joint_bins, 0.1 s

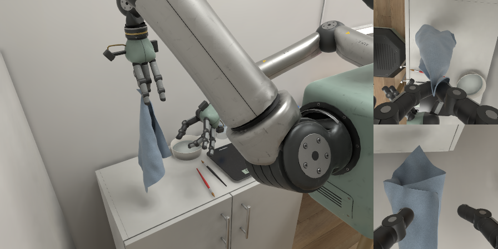R joints 102 15 -120 94 -2 21 -1, 516 197 1024, -10 86 -51, -99 -11 0, 49, tips 0 -34 145, 23 102 129, 0 33 147, -23 102 129. L joints 152 27 -146 87 -77 53 -52, 545 307 1220, 1 0 -100, 100 0 1, 0, tips 0 9 145, 23 -77 145, 0 -7 147, -23 -78 145. Torso joints 728. Camera -175 542 1510, 78 -39 -49, -48 -88 -5

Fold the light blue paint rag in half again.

126 124 130 128 127 119 131 81 128 129 128 128 128 128 128 127 128 128 128 128 128 128 128 128 128 128 128 0 128 128 128 128 128 128 128 128 128 128 128 128 128
